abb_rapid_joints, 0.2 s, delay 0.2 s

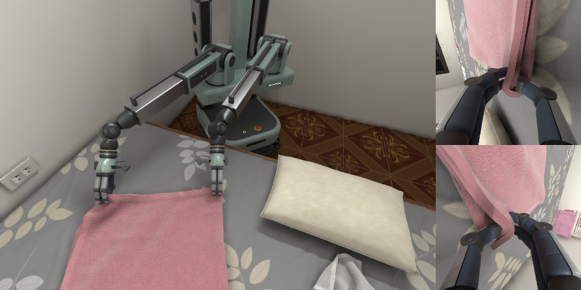R joints 60 87 243 36 -48 -49, 554 -822 75, 69 -33 -64, 58 -27 77, 0, tips 0 -10 146, 12 6 147, -12 6 148. L joints -51 83 264 -36 -39 47, 659 -433 42, 74 -31 -60, -55 23 -80, 0, tips 0 11 146, 12 -6 147, -12 -7 147. Torso joints 197. Camera 1068 -611 775, -63 28 -73, 39 92 1
T_ROB_R: MoveAbsJ [59.6,86.7,242.6,35.6,-47.9,-49.4], vmax, fine, tool0;
T_ROB_R: g_MoveTo 0.0;
T_ROB_R: Set_thumb [0.0,-10.2,146.2];
T_ROB_R: Set_index [11.5,6.2,147.1];
T_ROB_R: Set_middle [-11.5,5.9,147.7];
T_ROB_L: MoveAbsJ [-50.8,83.1,264.2,-36.4,-39.2,47.3], vmax, fine, tool0;
T_ROB_L: g_MoveTo 0.0;
T_ROB_L: Set_thumb [0.0,10.8,146.1];
T_ROB_L: Set_index [11.5,-5.7,146.9];
T_ROB_L: Set_middle [-11.5,-6.7,147.3];
Set_torso [196.7];

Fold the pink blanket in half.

T_ROB_R: MoveAbsJ [59.4,86.8,242.3,35.4,-47.8,-49.1], vmax, fine, tool0;
T_ROB_R: Set_thumb [0.0,19.6,127.9];
T_ROB_R: Set_index [11.5,-16.8,134.0];
T_ROB_R: Set_middle [-11.5,-19.3,133.5];
T_ROB_L: MoveAbsJ [-50.6,83.1,262.8,-36.3,-39.2,47.0], vmax, fine, tool0;
T_ROB_L: Set_thumb [0.0,-19.8,127.7];
T_ROB_L: Set_index [11.5,17.6,134.5];
T_ROB_L: Set_middle [-11.5,17.6,133.8];
